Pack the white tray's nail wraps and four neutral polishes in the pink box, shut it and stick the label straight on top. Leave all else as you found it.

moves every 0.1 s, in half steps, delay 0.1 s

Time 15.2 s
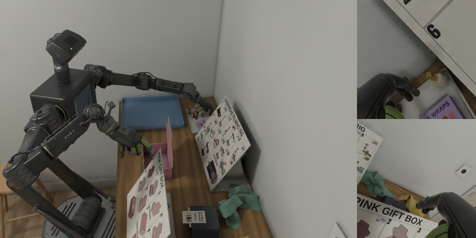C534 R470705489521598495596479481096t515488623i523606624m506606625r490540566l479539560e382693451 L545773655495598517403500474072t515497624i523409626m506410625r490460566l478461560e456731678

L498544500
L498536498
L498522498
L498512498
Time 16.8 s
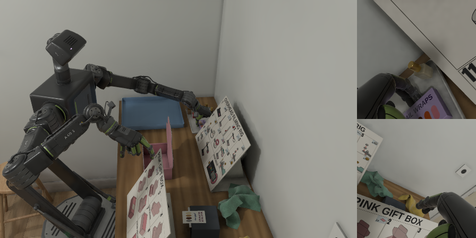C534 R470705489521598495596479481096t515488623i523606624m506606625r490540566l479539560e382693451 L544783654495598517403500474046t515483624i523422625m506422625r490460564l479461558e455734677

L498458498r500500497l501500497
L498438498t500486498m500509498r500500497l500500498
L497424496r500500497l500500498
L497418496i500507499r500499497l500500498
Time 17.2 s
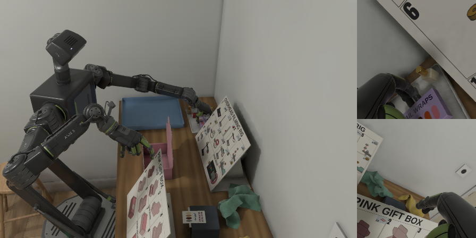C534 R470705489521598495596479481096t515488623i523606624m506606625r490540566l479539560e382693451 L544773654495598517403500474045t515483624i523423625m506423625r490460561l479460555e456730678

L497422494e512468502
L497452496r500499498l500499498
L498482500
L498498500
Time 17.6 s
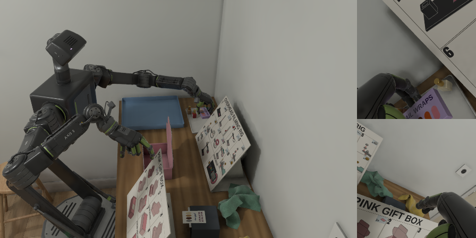C534 R470705489521598495596479480096t515488623i523606624m506606625r490540566l479539560e382693451 L544760653495598517403500474045t515483624i524423625m506423625r490459558l478460552e458726679

Lr500499499l500499499
L494496497498504500500
L463478479500522500500
L430460461500542498500r499499499
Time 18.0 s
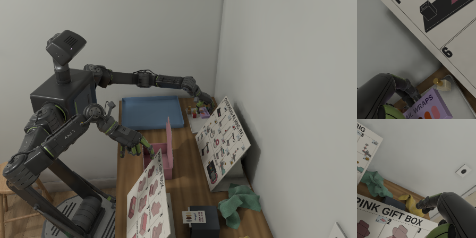C534 R470705489521598495596479481096t515488623i523606624m506606625r490540566l479539560e382693451 L541758651496598517402500481045t515483624i524423625m506423625r490458557l478459551e456726681

L417454453500552500500
L416452449500554500500
L416456447498554500500
L416458447498554502500
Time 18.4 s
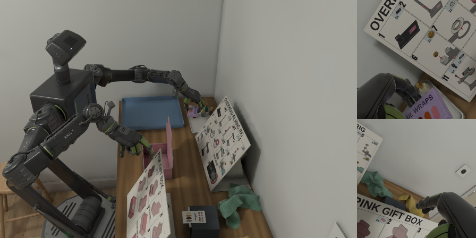C534 R470705489521598495596479480096t515488623i523606624m506606625r490540566l479539560e382693451 L523749640505598517402501521045t515483624i524423625m506423625r490458556l478458551e448723691

L414460445500554502500
L414462445500554502500e483478522
L416466443498552502500
L417470438498550502500
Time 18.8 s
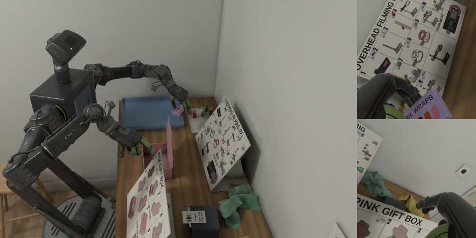C534 R470705489521598495596479481096t515488623i523606624m506606625r490540566l479539560e382693451 L505741627511598515419500558045t515483624i524423625m506424625r490458556l478458551e444719696

L423476436500550500500
L424482433500548500500
L424488429498548502500
L424492427498546502500
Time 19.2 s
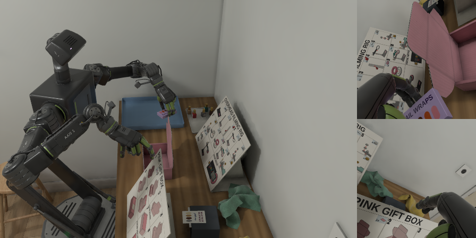C534 R470705489521598495596479481096t515488623i523606624m506606625r490540566l479539560e382693451 L489737612515598510445500584045t515483624i524423625m506424625r490458556l478458551e447720694

L432498426500542502500
L446506429500538500500
L464520428498532500500t502485497
L480534428498524502500
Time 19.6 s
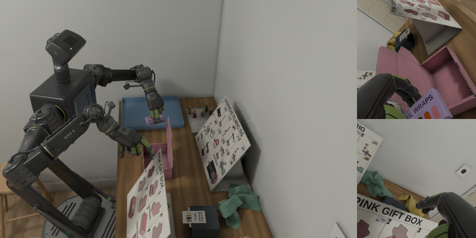C534 R470705489521598495596479480096t515488623i523606624m506606625r490540566l479539560e382693451 L477739595517598505472500596044t515483624i524423625m506424625r490458556l478458551e455724684

L498548426500518500500
L510556422500512500500
L514558421498508500500
L516560425498508498500
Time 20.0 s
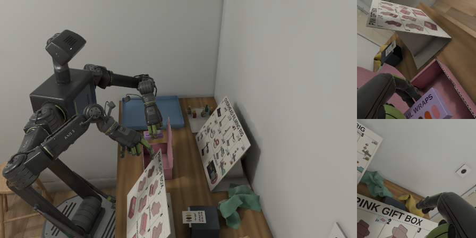C534 R470705489521598495596479480096t515488623i523606624m506606625r490540566l479539560e382693451 L479751578517599504482499598044t516483624i524423625m506424625r490458556l478458551e460732669

L516564435498508498500
L511568450
L507570475500502498500
L501566494
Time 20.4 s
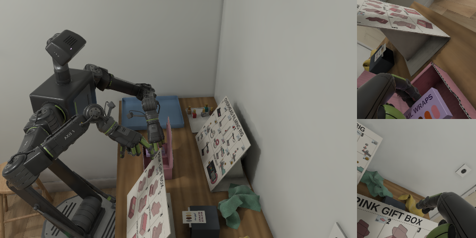C534 R470705489521598495596479480096t515488623i523606624m506606625r490540566l479539560e382693451 L481767566517598503486499599044t516483624i524423625m506424625r490458556l478458551e460739660

L498540502
hold
L499498504498500500500t500485497
hold
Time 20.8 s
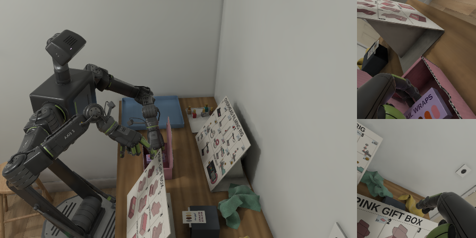C534 R470705489521598495596479481096t515488623i523606624m506606625r490540566l479539560e382693451 L481772566518598503487500599044t516483624i524423625m506424625r490458556l478458551e458742661

hold
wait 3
L499496504
hold
hold
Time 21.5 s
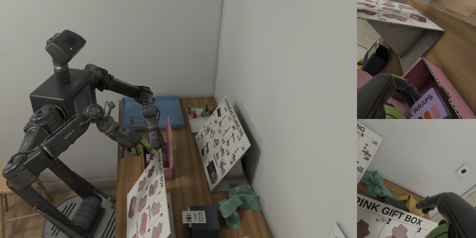C534 R470705489521598495596479480096t515488623i523606624m506606625r490540566l479539560e382693451 L481772567517598502487500599044t516483624i524423625m506424625r490458556l478458551e458742662

hold
L501536504
L503568506
L503556506
L500524502
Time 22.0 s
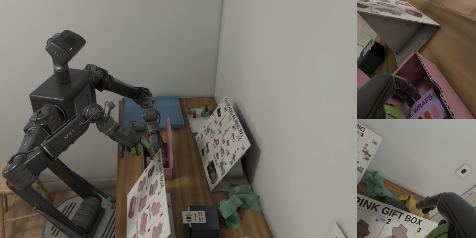C534 R470705489521598495596479480096t515488623i523606624m506606625r490540566l479539560e382693451 L482781567517599503487500599044t515483624i524423625m506424625r490458556l478458551e455746663

L500506500
L498500502t500489499i500505500m500506499
L498498502t500496500i500502500m500502500
Lt500501500i500499500m500499500
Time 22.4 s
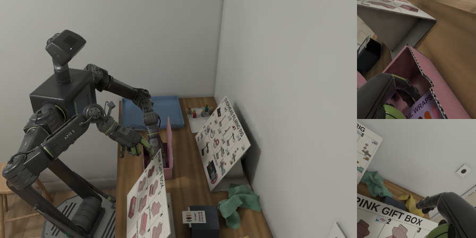C534 R470705489521598495596479481096t515488623i523606624m506606625r490540566l479539560e382693451 L482783567517598502487500599045t515484624i524423625m507423625r490458556l478458551e455746663

Lt500503500i500497500m500497500
Lt500505500i500495500m500495500
Lt500510500i500490500m500490500r500500503l500501501
Lt500508500i500492500m500492500r500501504l501502505
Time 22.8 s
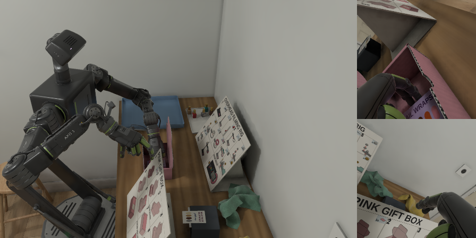C534 R470705489521598495596479480096t515488623i523606624m506606625r490540566l479539560e382693451 L482783567517598502487500599057t515489624i524417625m507417626r490458557l478459551e455746662

Li500496500r500502507l500501504
Lt500501500r500500504l500501503
Lr500499503l500500502
L498496502r500500502
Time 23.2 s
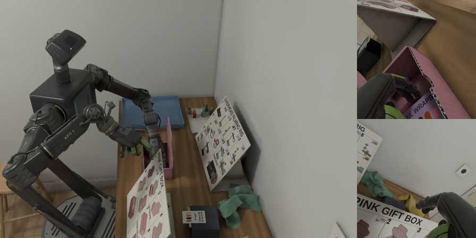C534 R470705489521598495596479480096t515488623i523606624m506606625r490540566l479539560e382693451 L482783567517598502487500599066t515494624i524413625m507412625r490458563l478460556e455746662

L498480502r500500502l501500502
L498456500
L496428501r500501501l500500502
L494406503r500501501
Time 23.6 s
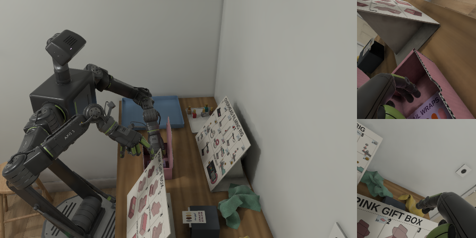C534 R470705489521598495596479481096t515488623i523606624m506606625r490540566l479539560e382693451 L482774567518598502487500599066t515494624i524413625m507412625r490459565l479461558e457743662

L497398506l500500501e531450494
L498400514500502500500
L494412543500508500500r500500501
L489426572500512502500
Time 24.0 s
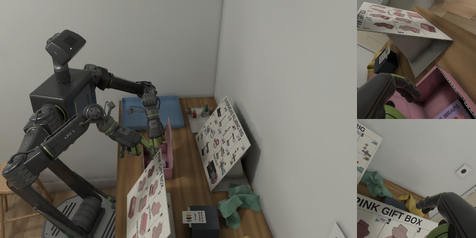C534 R470705489521598496596479480096t515488623i523606624m506606625r490540566l479539560e382693451 L481753571518598502489500599066t515494624i524413625m507412625r490460566l478461559e462732664

L489432586500514500500
L492436588500514500500
L500444587
L511452585502498502500
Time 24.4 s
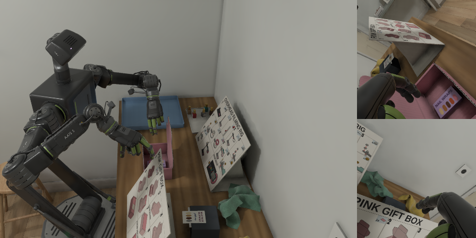C534 R470705489521598495596479481096t515488623i523606624m506606625r490540566l479539560e382693451 L479739590518598500498500600066t515494624i524413625m507412625r490460566l478461559e458724679

L527464583502484502500
L541476581500472500500
L555492579500458500500
L565504578500448500500
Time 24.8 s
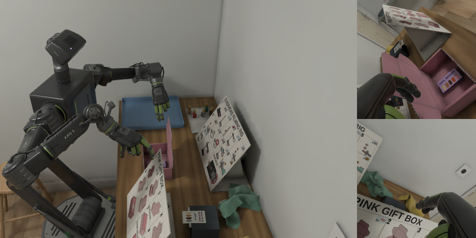C534 R470705489521598495596479481096t515488623i523606624m506606625r490540566l479539560e382693451 L488734608517598504477500597066t515494624i524413625m507412625r490460566l478461559e450719691

L571508577500444500500
L573510575500442500500
L573510575500442500500
L573510575502442500500
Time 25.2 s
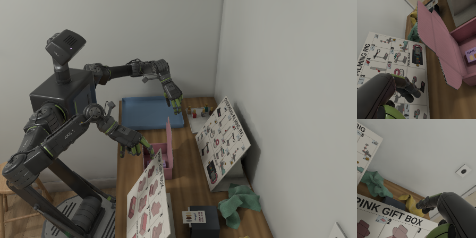C534 R470705489521598495596479481096t515488623i523606624m506606625r490540566l479539560e382693451 L504736625513599510438500578066t515494624i524413625m507412625r490460566l478461559e444718696

L575510577502442498500
L575510577502442498500
L575512575502442500500
L576512571500446498500t500498500m500501500
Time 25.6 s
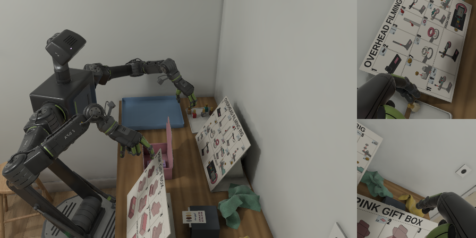C534 R470705489521598495596479481096t515488623i523606624m506606625r490540566l479539560e382693451 L521739642507599516410499544066t515494624i524413625m507412625r490460566l478461559e446718695

L576518556500456498500t500499500
L576526540502468498500t500495500i500505500m500505500
L577536520t500495500m500505500
L579542505502500498500t500495500i500505500m500505500
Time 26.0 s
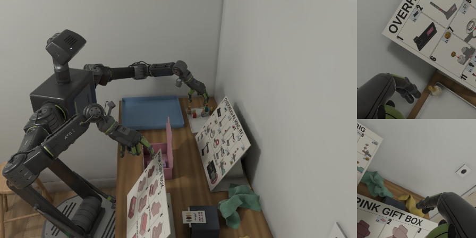C534 R470705490521598495596479481096t515488623i523606624m506606625r490540566l479539560e382693451 L538745652503599517402500520058t515490624i524417625m507416625r490460566l478461559e452720688

L580550491502512498500t500496500i500505500m500505500e537508449
L578558483502520498500t500490500i500505500m500505500e541508442
L578558481500522498500t500495500i500505500m500505500e543506432
L576554482500520498500t500496500i500505500m500505500
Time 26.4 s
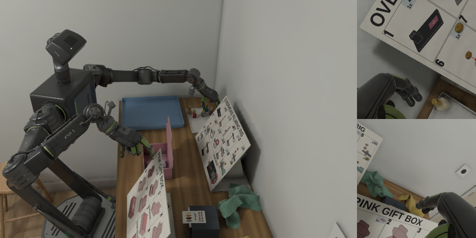C534 R470705489521598495596479480096t515488623i523606624m506606625r490540566l479539560e382693451 L556758650504599516405499531044t515482624i524423625m507423625r490460566l478461559e461722675

L550532485502514498500t500497500i500505500m500505500
Lt500496500i499502500m500502500r500500499
Lt500499500i500502500m500502500r500501500
Lt500497499i500503499m500503499r500500499
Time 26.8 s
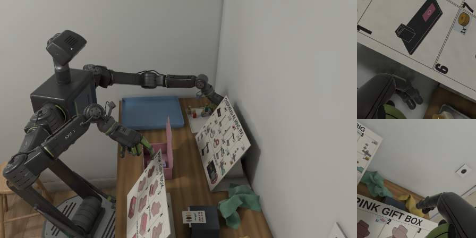C534 R470705489521598495596479481096t515488623i523606624m506606625r490540566l479539560e382693451 L563762649506598517407499537037t515479624i524427625m506427625r490460566l478461559e465721668

Lt499500500i500501500m500501500r501500500
hold
L500500498t500501500
L499500496r499500500
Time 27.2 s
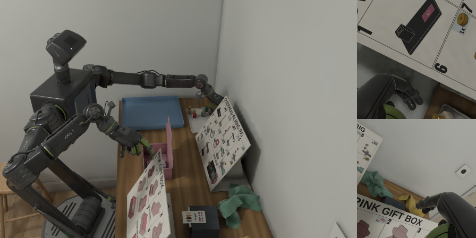C534 R470705489521598495596479481096t515488623i523606624m506606625r490540566l479539560e382693451 L563763648506598517407499537036t515479624i524428625m506428625r491460566l478461559e465721668

hold
hold
L498518498
L497540496
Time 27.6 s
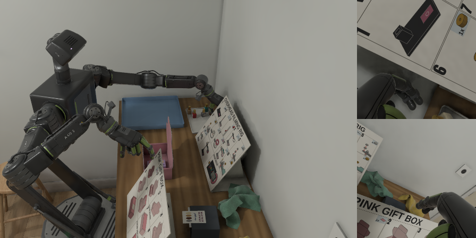C534 R470705489521598495596479481096t515488623i523606624m506606625r490540566l479539560e382693451 L563764648506598517407500537036t515479624i524428625m506428625r490460566l478461559e465722667

L499548494
L499540496
L498530498
L498516502
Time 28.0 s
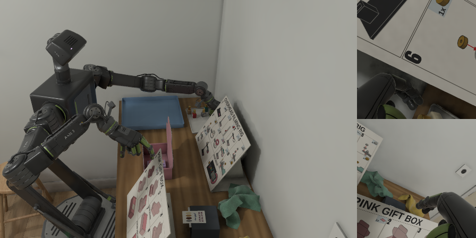C534 R470705489521598495596479481096t515488623i523606624m506606625r490540566l479539560e382693451 L563774647506598517407499537036t515479624i524428625m506428625r490460566l478461559e465726665

L498506502
hold
hold
Lt500496500i500505500m500505500
hold
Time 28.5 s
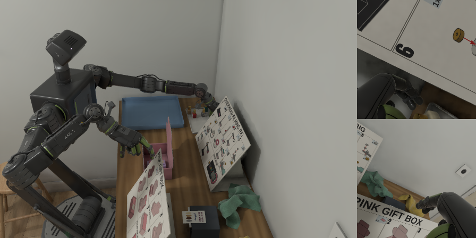C534 R470705489521598495596479481096t515488623i523606624m506606625r490540566l479539560e382693451 L563775647506598517407499537034t515478624i524429625m506429625r490460566l478461559e465726665

Lt500496500i500505500m500505500
Lt500497500i500505500m500505500
Lt500497500i500505500m500505500
Lt500497501i500505500m500506500
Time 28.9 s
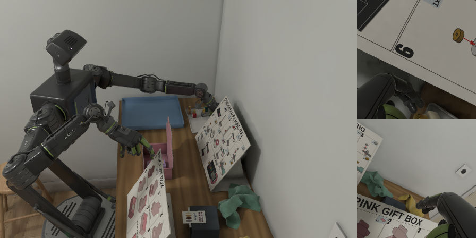C534 R470705489521598495596479481096t515488623i523606624m506606625r490540566l479539560e382693451 L563775647506598517407500537023t515473624i524436626m506436626r490460566l478461559e465726665

Lt500497500i500506500m500506500
Lt500496500i500506500m500506500
Lt500495500i500506500m500506500
Li500506500m500506500
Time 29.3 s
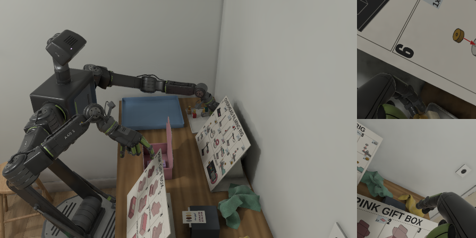C534 R470705489521598495596479481096t515488623i523606624m506606625r490540566l479539560e382693451 L563775647506598517407500537012t516469624i524443626m507443626r490460566l478461559e465726665

Lt499500500i500506500m500501500
Lt500497499i500501499m500503498
Lt500492497i499502498m499504497r500500499l501500499
Lt501487496i499502498m499506497r500500497l501500497
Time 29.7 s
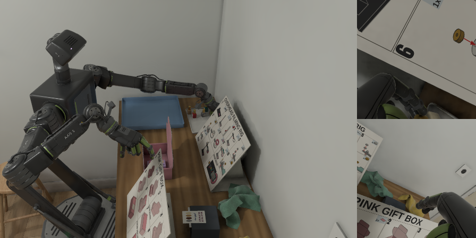C534 R470705489521598495596479481096t515488623i523606624m506606625r490540566l479539560e382693451 L563775647506598517407499537009t516469624i524447625m507444626r490460566l478460559e465726665

L498494500t500491498m499505498
L496478499m500505498r500500497
L494458499r500500497l501500498
L489448506l501499498
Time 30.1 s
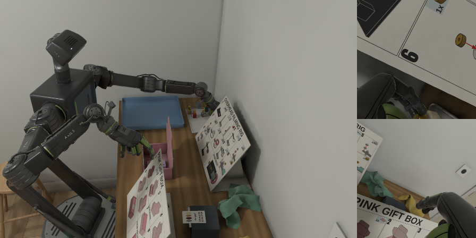C534 R470705489521598495596479481096t515488623i523606624m506606625r490540566l479539560e382693451 L563771647506598517407500537007t516468624i523447625m506444626r490460562l479460556e465725666

L483446512r500500497l500499498
L480448513
L480452513r500499497l500500498
L487470510
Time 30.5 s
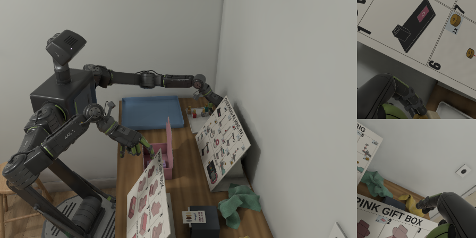C534 R470705489521598495596479481096t515488623i523606624m506606625r490540566l479539560e382693451 L559760649506598517407500537007t516468624i523447625m506444626r490460559l478459553e462722672

L494490503
Lr500499499l500499499
hold
hold
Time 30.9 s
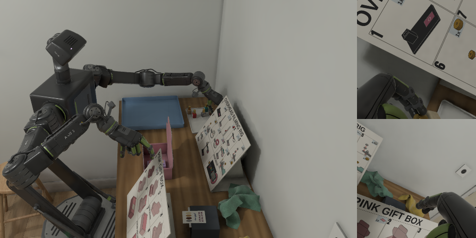C534 R470705489521598495596479480096t515488623i523606624m506606625r490540566l479539560e382693451 L559759650506598517407500537007t516468624i523447625m506444626r490459557l478459552e462722673

Lt499492498i500502500r500498499
L496496503
hold
hold
hold
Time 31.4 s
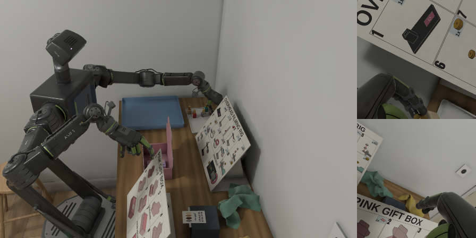C534 R470705489521598495596479481096t515488623i523606624m506606625r490540566l479539560e382693451 L558758650506598517407500537007t516467624i524447625m506444626r490457556l478459552e462722673

L461486483500504498500
L425476466500506498500e463508555
L408470464500506500500m500507497e459502558
L404470464498506502500t499491497i499502499l500500499
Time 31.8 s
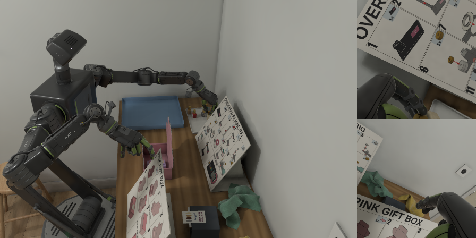C534 R470705490521598495596479481096t515488623i523606624m506606625r490540566l479539560e381693451 L546754644508598517409501540007t515467624i524447625m506444626r490457556l478459552e456723683

L406472462498506502500t500489497i499503499
L412470461500506502500m499508496
L412468457500508502500
L411468455498510502500
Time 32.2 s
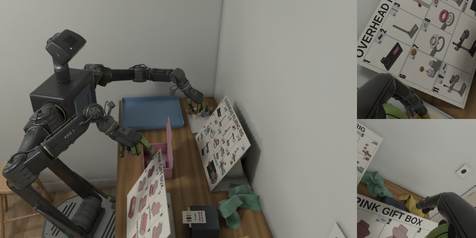C534 R470705489521598495596479481096t515488623i523606624m506606625r490540566l479539560e382693451 L526748635508598516411500545007t516467624i524447625m507444626r490457556l478459551e449722691

L409472454498512502500
L409478452500518500500
L410484447500526500500
L412488445500532502500
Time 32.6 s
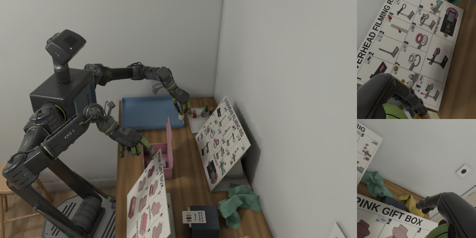C534 R470705489521598495596479481096t515488623i523606624m506606625r490540566l479539560e382693451 L506744624511598515418501557007t516467624i524447625m506444626r490457556l478459551e446721694

L415492441500538502500
L419498436500542502500e507500495
L421500436498542502500
L427502435498540502500
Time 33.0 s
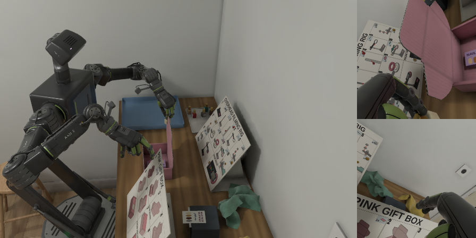C534 R470705489521598495596479481096t515488623i523606624m506606625r490540566l479539560e382693451 L489743610514598511439500579007t516467624i524447625m506444626r490457556l478459551e447722693

L443508433500536500500
L460516429500530500500t499491497i499502499m499507497
L480524424498522500500t499492498i500501499
L493534420498516500500t499493498
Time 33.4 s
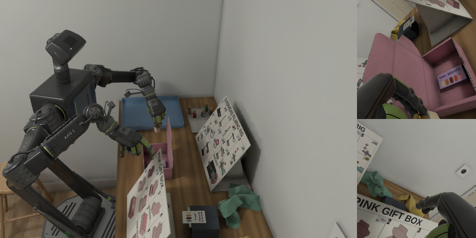C534 R470705489521598495596479480096t515488623i523606624m506606625r490540566l479539560e382693451 L480747594516598508458500591007t515467624i523447625m506444626r490457556l478459551e454727683

L504542423500512500500
L509546430500510500500t499492498
L506556453t499491497
L499558478498502500500t499490497i499502500
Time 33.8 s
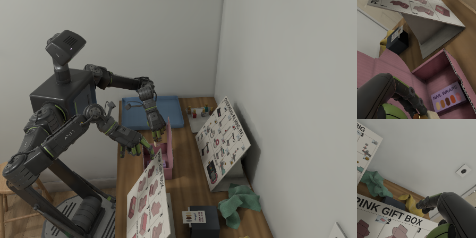C534 R470705489521598495596479480096t515488623i523606624m506606625r490540566l479539560e382693451 L482758579516598507465499594007t515467624i524447625m506444626r490457556l478459551e459735670

L497536496t499489496i499502499m500508496
L498510502t499491497i499502499m500507496
Lt499493498i500501500m500507497
hold
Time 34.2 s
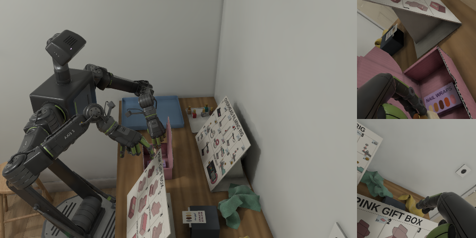C534 R470705489521598495596479481096t515488623i523606624m506606625r490540566l479539560e382693451 L481763578516598506466500594007t515467624i524447625m506444626r490457556l478459551e457737670

hold
hold
L501498504
hold
hold
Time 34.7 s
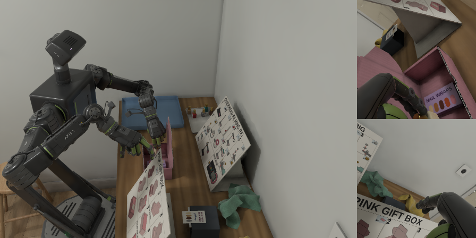C534 R470705489521598495596479480096t515488623i523606624m506606625r490540566l479539560e382693451 L482763578516598506466500594007t515467624i524447625m506444626r490457556l478459551e457737670

hold
L499536504
L497566504
L496554503
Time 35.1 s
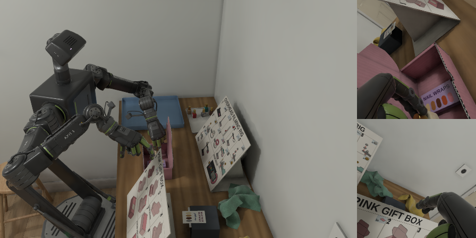C534 R470705489521598495596479480096t515488623i523606624m506606625r490540566l479539560e382693451 L482771578516599506465500594007t515467624i524447625m506444626r490457556l478459551e454740671

L498526502
hold
Lt499494499m500505498
L500498500t500498500i500500499m500502500
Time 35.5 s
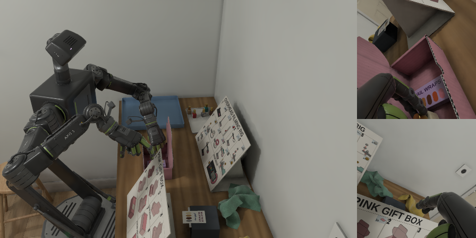C534 R470705489521598495596479480096t515488623i523606624m506606625r490540566l479539560e382693451 L482774578516599506466500594007t515467624i524447625m506444626r490457556l478459551e453742672

Lt500501500i500499500m500499500
Lt500503499i500496500m500497499
Lt500505499i500495500m500495499
Lt500508500i500487500m500489499r500502503l501501504
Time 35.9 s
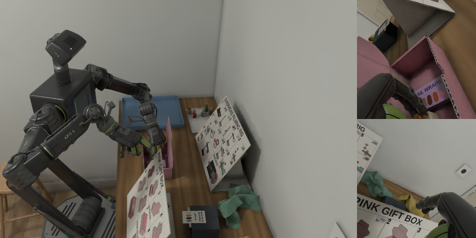C534 R470705489521598495596479480096t515488623i523606624m506606625r490540566l479539560e382693451 L482775578516599506466500594013t515470624i524444625m506441625r490457556l478459551e453742671

Lt500504501i500490501m500492500r500501503l500501503
L498498502t500500501i500493500m500496500r500502507l501502506
L498494502t500498500r500500504l500500503
L496480503r500500504l500500503
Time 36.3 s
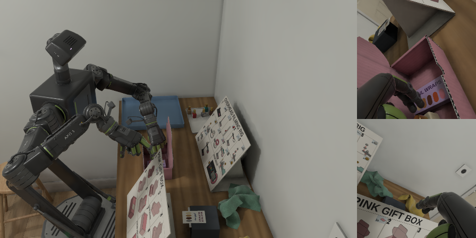C534 R470705489521598495596479481096t515488623i523606624m506606625r490540566l479539560e382693451 L482774578516598506466500594025t515474625i524434625m506433625r490459562l478460556e453742671

L497458504r500500502l500500502
L501430504
L501410506r500501502l501501502
L490408519500504500500
